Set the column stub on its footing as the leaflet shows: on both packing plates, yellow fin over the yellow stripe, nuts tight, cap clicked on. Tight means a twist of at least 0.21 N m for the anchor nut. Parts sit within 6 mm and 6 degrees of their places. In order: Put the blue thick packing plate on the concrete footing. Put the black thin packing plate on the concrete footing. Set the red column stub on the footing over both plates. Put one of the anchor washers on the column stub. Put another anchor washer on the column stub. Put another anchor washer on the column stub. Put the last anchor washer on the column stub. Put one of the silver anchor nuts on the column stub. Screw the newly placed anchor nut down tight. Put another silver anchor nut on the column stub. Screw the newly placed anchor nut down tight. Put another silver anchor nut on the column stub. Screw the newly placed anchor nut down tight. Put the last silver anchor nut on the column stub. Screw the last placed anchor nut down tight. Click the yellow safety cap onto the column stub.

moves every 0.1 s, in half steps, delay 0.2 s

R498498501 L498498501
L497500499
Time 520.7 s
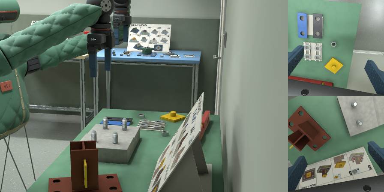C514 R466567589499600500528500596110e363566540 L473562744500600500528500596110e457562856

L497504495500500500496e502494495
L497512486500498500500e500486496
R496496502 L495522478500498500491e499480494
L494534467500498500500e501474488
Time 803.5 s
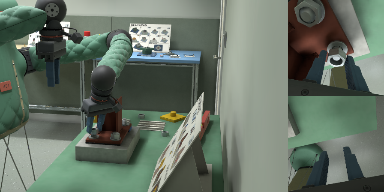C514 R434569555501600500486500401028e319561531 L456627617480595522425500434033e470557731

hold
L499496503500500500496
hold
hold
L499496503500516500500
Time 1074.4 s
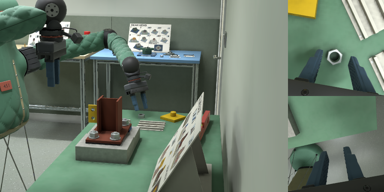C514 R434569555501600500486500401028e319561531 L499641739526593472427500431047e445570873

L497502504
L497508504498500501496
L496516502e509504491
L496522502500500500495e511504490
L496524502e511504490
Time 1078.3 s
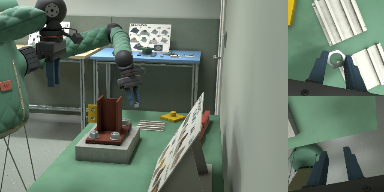C514 R434569555501600500486500401028e319561531 L491630722527593474431499427029e454560859

L467474440499492498500e534472429
L466476439499490498500e534478426
L467478440498490501500e532480426
L467480440498492501500e529476425
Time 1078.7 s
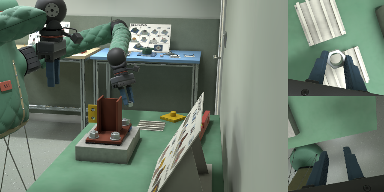C514 R434569555501600500486500401028e319561531 L484625708529593476436500423029e461554846

L468480442500492500500e526476424
L467480443500492500500e524476423
L466478441500492500500
L467478440500492500500
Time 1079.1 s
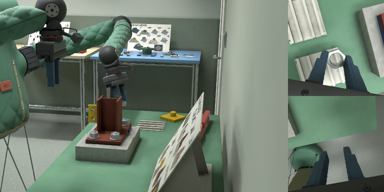C514 R434569555501600500486500401028e319561531 L478621695530593478441499419029e466548831

L469484439500492500500
L469488439497492499500e516484416
L471490438497490499500
L472492440500490500500
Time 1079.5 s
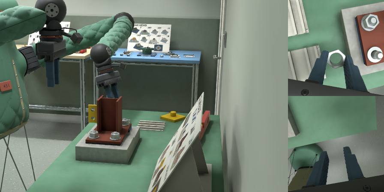C514 R434569555501600500486500401028e319561531 L471618681531593480446500416029e470543815

L476496445500492500500
L481498449500494500500
L484500459500494500500e506498436
L485504467e504500446
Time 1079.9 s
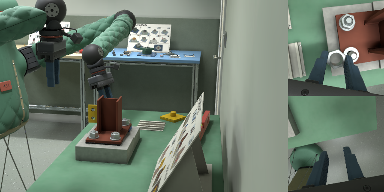C514 R434569555501600500486500401028e319561531 L466617668533593482452499412029e472539799

L488510477
L492514488
L496510497
L498506501
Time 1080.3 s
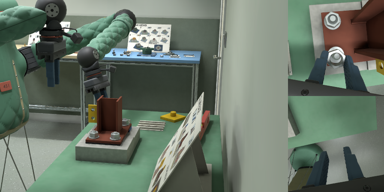C514 R434569555501600500486500401028e319561531 L463619660533593483455500411029e473538789

L498502501
hold
hold
hold
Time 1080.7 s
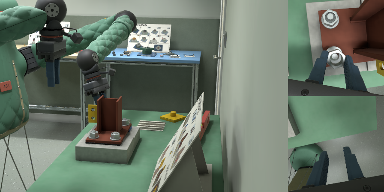C514 R434569555501600500486500401028e319561531 L463621659533593483455499411029e473539787

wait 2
L499498503
L501500502499498498500
L501500502
L499502503
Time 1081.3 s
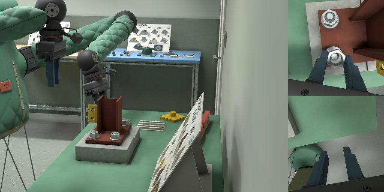C514 R434569555501600500486500401028e319561531 L463621659533593483455500411029e473540787

L500504504
L500504504
L499506503
L498506501
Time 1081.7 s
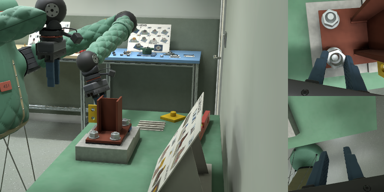C514 R434569555501600500486500401028e319561531 L463622659534592483456500410029e474540787

L498506501
L499504503
L499504503
L499504503
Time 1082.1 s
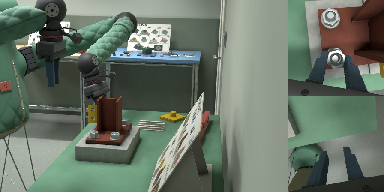C514 R434569555501600500486500401028e319561531 L463624659534593483456500410029e474541787

L499504503
L497504504
L499506503
L500506500
